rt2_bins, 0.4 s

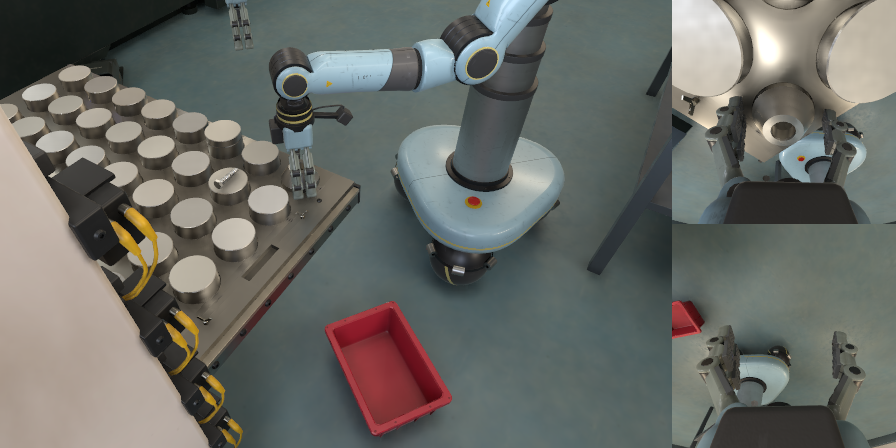R 629 -241 627, 0 0 -100, 0 -100 0, 104. L 568 245 561, 0 0 -100, 0 -100 0, 89. Camera 652 953 1204, -15 -66 -74, -97 22 -1

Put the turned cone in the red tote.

0 128 128 128 128 128 128 0 128 128 128 128 128 128 139
